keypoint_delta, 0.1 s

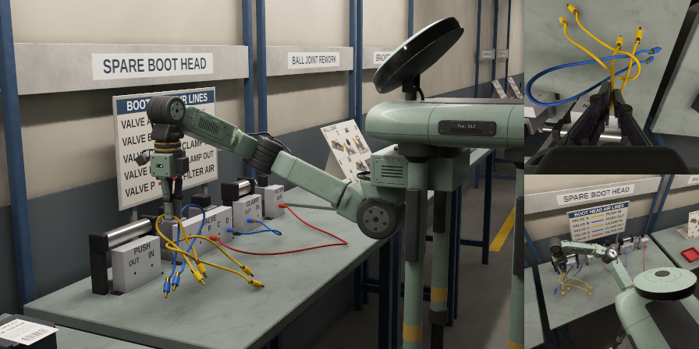R -227 363 1514, 0 100 0, -35 0 -93, 5. Base. Camera 576, 0 18 98, 100 2 0

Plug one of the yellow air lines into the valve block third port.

R500500500499499496502499504 B500500500
